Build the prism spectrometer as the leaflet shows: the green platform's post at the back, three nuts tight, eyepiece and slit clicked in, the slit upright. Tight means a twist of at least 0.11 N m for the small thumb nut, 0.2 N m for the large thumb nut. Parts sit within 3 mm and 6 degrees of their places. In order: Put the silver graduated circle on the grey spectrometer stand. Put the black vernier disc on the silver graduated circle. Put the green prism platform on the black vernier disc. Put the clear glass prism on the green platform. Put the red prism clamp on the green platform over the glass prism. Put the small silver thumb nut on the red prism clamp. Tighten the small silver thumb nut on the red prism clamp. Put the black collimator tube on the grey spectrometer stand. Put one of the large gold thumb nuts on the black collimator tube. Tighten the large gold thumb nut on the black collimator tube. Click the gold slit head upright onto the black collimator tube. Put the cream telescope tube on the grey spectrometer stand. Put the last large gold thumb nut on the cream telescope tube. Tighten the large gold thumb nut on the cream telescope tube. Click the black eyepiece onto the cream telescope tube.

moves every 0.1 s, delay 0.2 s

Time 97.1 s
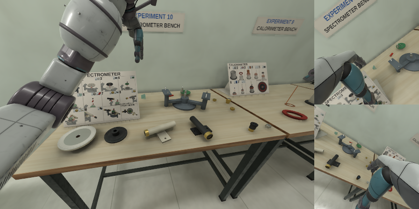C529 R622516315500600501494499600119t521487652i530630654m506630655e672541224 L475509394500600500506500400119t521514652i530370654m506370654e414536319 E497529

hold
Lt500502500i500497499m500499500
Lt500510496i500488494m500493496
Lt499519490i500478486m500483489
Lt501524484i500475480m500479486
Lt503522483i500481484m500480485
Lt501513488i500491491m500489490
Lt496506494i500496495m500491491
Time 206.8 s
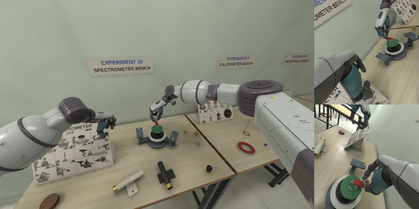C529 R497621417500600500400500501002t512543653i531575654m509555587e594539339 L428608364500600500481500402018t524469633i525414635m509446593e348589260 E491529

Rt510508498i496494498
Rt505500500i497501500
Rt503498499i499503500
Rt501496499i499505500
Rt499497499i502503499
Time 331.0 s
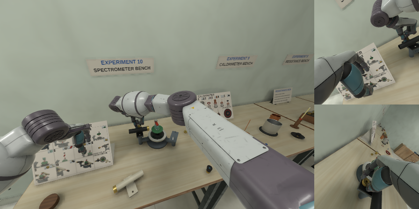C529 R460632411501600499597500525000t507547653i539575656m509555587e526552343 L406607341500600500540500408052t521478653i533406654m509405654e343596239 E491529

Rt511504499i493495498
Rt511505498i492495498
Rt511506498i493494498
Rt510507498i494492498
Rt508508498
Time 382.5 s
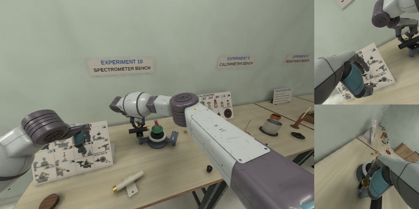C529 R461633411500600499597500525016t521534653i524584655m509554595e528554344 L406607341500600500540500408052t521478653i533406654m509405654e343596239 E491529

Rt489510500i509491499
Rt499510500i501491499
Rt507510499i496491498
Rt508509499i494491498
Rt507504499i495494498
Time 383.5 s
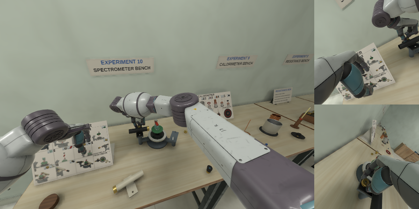C529 R461633411500600499597500525001t508544653i536576655m509554595e528554344 L406607341500600500540500408052t521478653i533406654m509405654e343596239 E491529

Rt512505498i492494497
Rt511507498
Rt509508498i497492498
Rt504498500i498501500
Rt503495500i499504500
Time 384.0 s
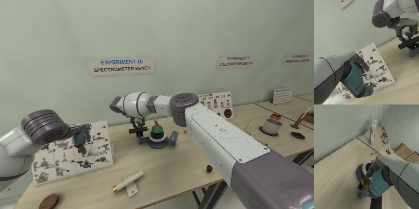C529 R461633411500600499597500525009t520538653i524581655m509554595e528554344 L406607341500600500540500408052t521478653i533406654m509405654e343596239 E491529

Rt500495500i500504500
Rt493498500i507502500
R500501500t485503500i514497500
Rt481508500i517492500
Rt486510500i512490500
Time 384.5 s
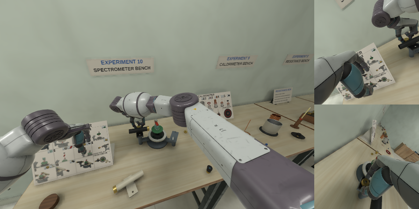C529 R461633411500600499597500525016t519533653i527584655m509554595e528554344 L406607341500600500540500408052t521478653i533406654m509405654e343596239 E491529

Rt495510499i504491499
Rt504510499i497491498
Rt508509499i495491498
Rt508504500i495493499
Ri495494499
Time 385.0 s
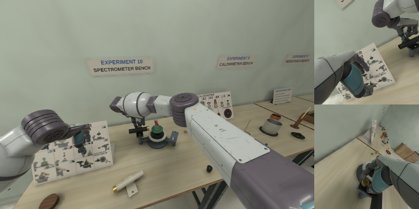C529 R461633411500600499597500525000t505547653i540574655m509554595e528554344 L406607341500600500540500408052t521478653i533406654m509405654e343596239 E491529

Rt508502500i494495498
Rt509502499i493495497
Rt511502498i493495497
Rt512503498i492495497
Rt512505498i492494498
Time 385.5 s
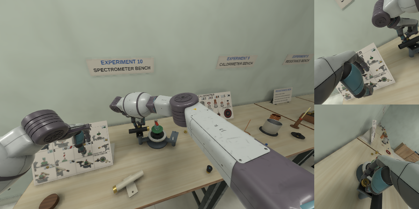C529 R461633411500600499597500525003t510542653i535577655m509554595e528554344 L406607341500600500540500408052t521478653i533406654m509405654e343596239 E491529

Rt511506498i493493498
Rt509508498
Rt505499500i498500500
Rt503496500i499504500
Rt502495500
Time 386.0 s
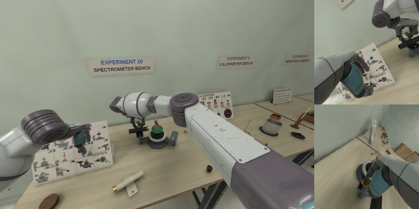C529 R461633411500600499597500525009t521538653i523580655m509554595e528554344 L406607341500600500540500408052t521478653i533406654m509405654e343596239 E491529

Rt496497500i504503500
Rt487501500i511499500
Rt482506500i517494500
Rt483510500i515491500
Rt492510499i508491499
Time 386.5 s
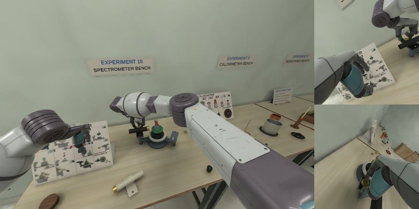C529 R461633411500600499597500525014t515534653i530583655m509554595e528554344 L406607341500600500540500408052t521478653i533406654m509405654e343596239 E491529

Rt501510499i499491498
Rt507510499i495491498
Rt508505500i494493499
Rt507503500
Rt508503500i495495498
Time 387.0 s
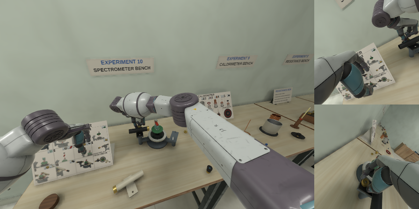C529 R461633411500600499597500525000t505547653i540573655m509554595e528554344 L406607341500600500540500408052t521478653i533406654m509405654e343596239 E491529

Rt509502499i495495497
Rt510502499i493496497
Rt511503498i492495497
Rt512504498i491495498
Rt512505498i492493498
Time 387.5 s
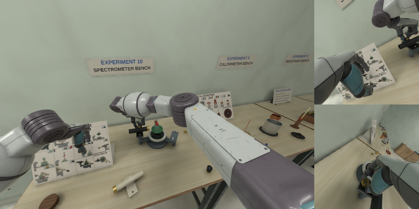C529 R461633411500600499597500525004t511542653i534578655m509554595e528554344 L406607341500600500540500408052t521478653i533406654m509405654e343596239 E491529

Rt511507498
Rt506499500i497500500
Rt504497500i499502500
Rt502495500i499504500
Rt499496500i502503500
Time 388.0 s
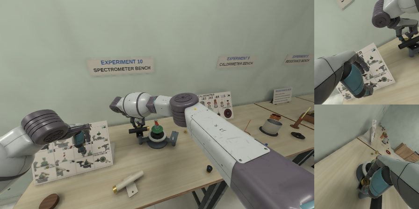C529 R461633411500600499597500525010t522537653i523581655m509554595e528554344 L406607341500600500540500408052t521478653i533406654m509405654e343596239 E491529

R500501500t491499500i508501500
Rt484505500i515496500
Rt482509500i517492500
Rt488510499i511491499
Rt497510499i502491499
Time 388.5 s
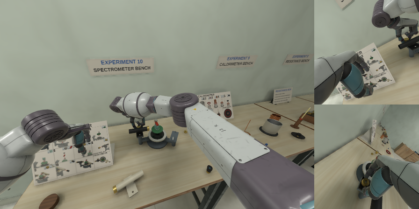C529 R461633411500600499597500525012t511536653i534582655m509554595e528554344 L406607341500600500540500408052t521478653i533406654m509405654e343596239 E491529

Rt505510499i496491498
Rt507509499i494491498
Rt507504500i495493498
Rt507503500i495494498
Rt509502500i495495498
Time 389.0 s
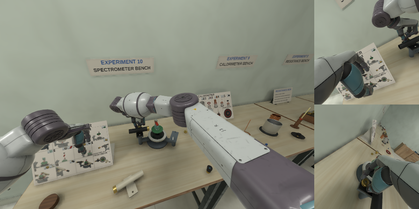C529 R461633411500600499597500525000t506547652i539573655m509554595e528554344 L406607341500600500540500408052t521478653i533406654m509405654e343596239 E491529

Rt510502499i493496498
Rt512502499i493496498
Rt512503498i492495497
Rt512505498i492494497
Rt511506498
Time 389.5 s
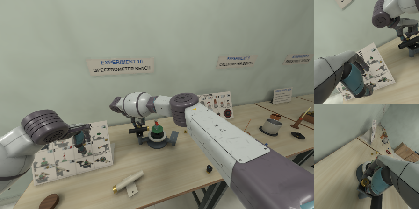C529 R461633411500600499597500525005t512541653i532579655m509554595e528554344 L406607341500600500540500408052t521478653i533406654m509405654e343596239 E491529

Rt510507498i497492498
Rt505498500i498501500
Rt504495500i499504500
Rt501495500i499504500
Rt494497500i505502500
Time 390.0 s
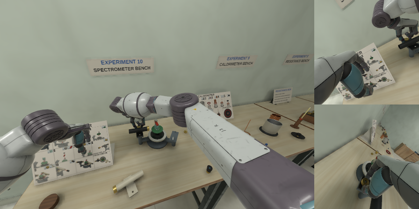C529 R461633411500600499597500525011t522537653i523582655m509554595e528554344 L406607341500600500540500408052t521478653i533406654m509405654e343596239 E491529

Rt486502500i512498500
Rt482508500i517493500
Rt484510500i514491500
Rt493510500i506491500
Rt502510499i498491499
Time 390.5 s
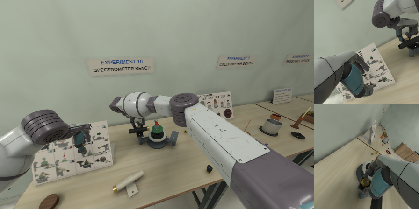C529 R461633411500600499597500525009t507538653i538580655m509554595e528554344 L406607341500600500540500408052t521478653i533406654m509405654e343596239 E491529

Rt508510499i495490498
Rt509505500i495493498
Ri495494498
Rt508502500i494495498
Rt509502499i494495498
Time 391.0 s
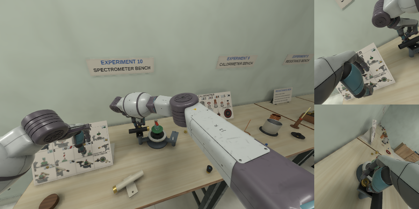C529 R461633411500600499597500525000t506547653i539574655m509554595e528554344 L406607341500600500540500408052t521478653i533406654m509405654e343596239 E491529

Rt511502498i493495497
Rt512503498i492495497
Rt512504498i492494497
Rt512505498i493493498
Rt511507498
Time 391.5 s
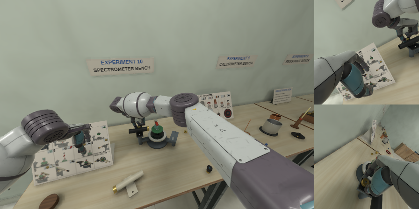C529 R461634411500600499597500525006t514540653i530579655m509554595e528554344 L406607341500600500540500408052t521478653i533406654m509405654e343596239 E491529

Rt506499500i497500500
Rt504497500i499503500
Rt502495500i499504500
Rt497497500i502503500
Rt489500500i509500500
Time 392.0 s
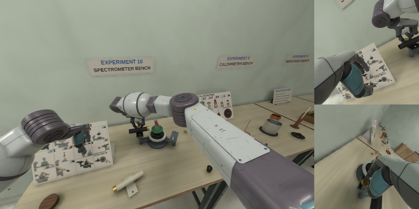C529 R461633411500600499597500525012t523536653i523583655m509554595e528554344 L406607341500600500540500408052t521478653i533406654m509405654e343596239 E491529

Rt483505500i516495500
Rt483509500i517491500
Rt490510499i510491499
Rt499510499i501491498
Rt506510499i495491498
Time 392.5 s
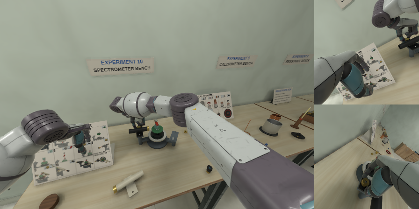C529 R461633411500600499597500525007t504539653i541578656m509554595e528554344 L406607341500600500540500408052t521478653i533406654m509405654e343596239 E491529

Rt508508499i494491498
Rt507504500i495494499
Rt507503500i495494498
Rt509502500i494495498
Rt510502499i493495497
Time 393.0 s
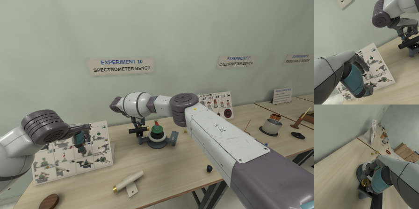C529 R461633411500600499597500525000t506546653i539574655m509554595e528554344 L406607341500600500540500408052t521478653i533406654m509405654e343596239 E491529

Rt512502499i492495498
Rt513503498i492495497
Rt512505498i492493498
Rt511506498
Rt510507498i497492498
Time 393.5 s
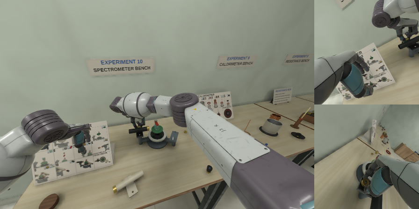C529 R461633411500600499597500525007t515540653i529579655m509554595e528554344 L406607341500600500540500408052t521478653i533406654m509405654e343596239 E491529

Rt506497500i498502500
Rt505494500i499505500
Rt502495500
Rt493498500i506502500
Rt485503500i514497500
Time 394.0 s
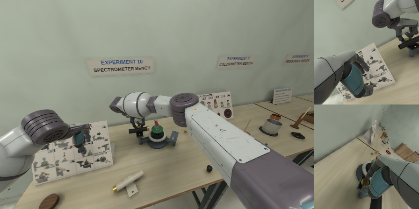C529 R461633411500600499597500525014t523535653i523583655m509554595e528554344 L406607341500600500540500408052t521478653i533406654m509405654e343596239 E491529

Rt481508500i517492500
Rt487510500i513490499
Rt495510500i504491499
R500501500t504510499i497491498
Rt507509499i494491498
